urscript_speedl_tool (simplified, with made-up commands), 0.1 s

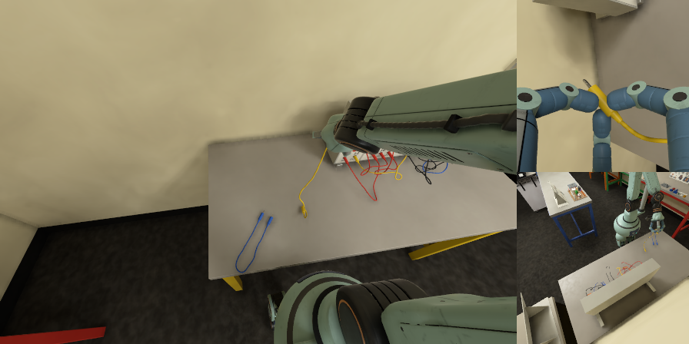R 218 399 415, 17 73 67, -50 65 -58, 10, tips 0 -13 131, 12 6 132, -11 5 132. Base. Head -9 54. Camera 762, 0 81 58, 100 0 0

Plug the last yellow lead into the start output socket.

speedl(in_tool([0.000, 0.000, 0.000, 0.00, 0.00, 0.00]), a=5)
rq_move(255)
set_thumb([0.000, 0.000, 0.000])
set_index([0.000, 0.000, 0.000])
set_middle([0.000, 0.000, 0.000])
set_base([0.000, 0.000, 0.00])
set_head([0.00, 0.00])
